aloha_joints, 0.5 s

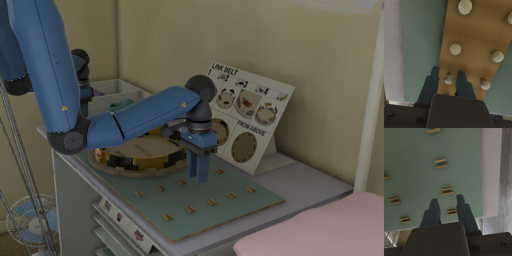R joints 11 2 107 0 -109 -11, 437 -286 112, 0 0 -100, 0 -100 0, 30. L joints 34 8 89 0 -97 -34, 420 441 53, 0 0 -100, 0 -100 0, 30. Torso joints 723. Base. Camera -214 -1191 648, 54 77 -34, 82 -57 2
[0.585, 0.145, 1.548, -0.001, -1.696, -0.585, 0.32, 0.195, 0.040, 1.864, 0.001, -1.905, -0.192, 0.32, 0.723, 0.000, 0.000, 0.000]

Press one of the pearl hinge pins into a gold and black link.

[0.581, 0.140, 1.558, -0.001, -1.700, -0.581, 0.00, 0.195, 0.040, 1.864, 0.001, -1.905, -0.192, 0.32, 0.723, 0.000, 0.000, 0.000]
